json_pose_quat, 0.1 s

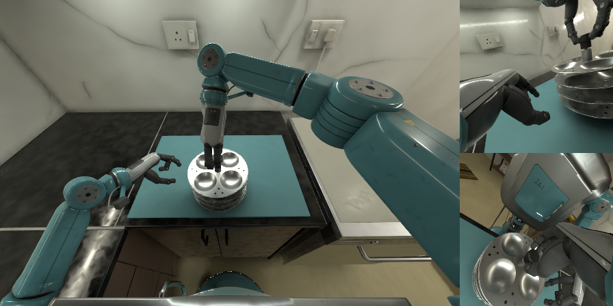R 420 34 190, -1 1 -100, -98 17 1, 35, tips 15 22 124, 24 71 125, 7 72 125. L 446 185 84, 22 -58 -79, -87 24 -42, 25, tips 16 -19 125, 16 -74 126, 6 -43 74. Base. Head 0 48. Camera 148 0 509, 67 0 -74, 0 -100 0
{"right": {"position": [0.420, 0.034, 0.190], "rotation": [0.000, 0.643, -0.766, -0.004], "gripper": 0.035, "thumb": [0.015, 0.022, 0.124], "index": [0.024, 0.071, 0.125], "middle": [0.007, 0.072, 0.125]}, "left": {"position": [0.446, 0.185, 0.084], "rotation": [0.073, 0.527, -0.784, 0.318], "gripper": 0.025, "thumb": [0.016, -0.019, 0.125], "index": [0.016, -0.074, 0.126], "middle": [0.006, -0.043, 0.074]}, "base": [0.000, 0.000, 0.000], "head": [0.000, 0.837]}

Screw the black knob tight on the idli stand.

{"right": {"rotation": [0.000, 0.642, -0.767, -0.002], "gripper": 0.028, "thumb": [0.015, 0.027, 0.124], "index": [0.024, 0.066, 0.125], "middle": [0.007, 0.067, 0.125]}, "left": {"position": [0.446, 0.185, 0.083], "middle": [0.006, -0.044, 0.074]}}
